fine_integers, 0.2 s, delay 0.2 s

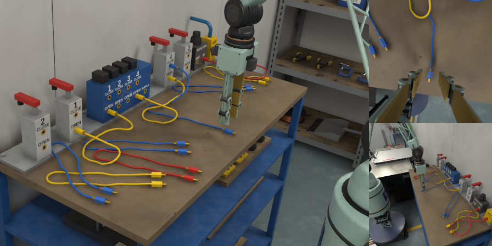R 555 -194 70, 0 0 -100, 1 -100 0, 50. Base. Camera -28 1145 823, 42 -77 -48, -85 -52 9
55459,-19366,6999,31398,191,-7,4956,0,0,0

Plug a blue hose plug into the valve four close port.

55198,-19277,4808,31398,366,-20,2856,9,0,1
